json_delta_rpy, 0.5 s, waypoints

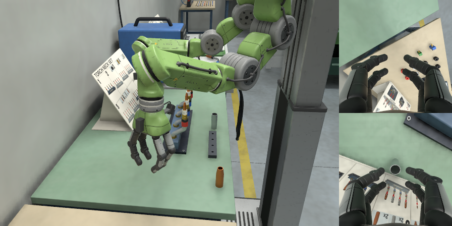R 528 -178 80, -1 0 -100, -43 91 0, 46, tips 19 -31 146, 18 31 147, -18 31 147, -18 -31 146. L 370 485 201, 4 7 -100, -86 50 0, 34, tips 18 25 147, 18 -25 146, -18 -25 146, -18 25 146. Base. Camera 230 1089 652, 13 -88 -45, -99 -13 -3

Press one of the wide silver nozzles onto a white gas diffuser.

{"right": {"position": {"x": 0.5, "y": -1.5, "z": -21.4}, "rotation": {"roll": 0.0, "pitch": -0.3, "yaw": 0.0}, "thumb": {"thumb_x": 0.0, "thumb_y": -0.1, "thumb_z": 0.0}, "index": {"index_x": 0.0, "index_y": -0.3, "index_z": 0.2}, "middle": {"middle_x": 0.0, "middle_y": 0.2, "middle_z": 0.0}, "ring": {"ring_x": 0.0, "ring_y": 0.2, "ring_z": 0.0}}, "left": {"position": {"x": -0.1, "y": 0.0, "z": 0.0}, "thumb": {"thumb_x": 0.0, "thumb_y": 0.3, "thumb_z": 0.0}, "index": {"index_x": 0.0, "index_y": 0.1, "index_z": 0.1}, "middle": {"middle_x": 0.0, "middle_y": 0.8, "middle_z": -0.1}, "ring": {"ring_x": 0.0, "ring_y": -0.6, "ring_z": -0.1}}, "base": {"forward": 0.0, "left": -0.1, "turn_left": 0.0}}
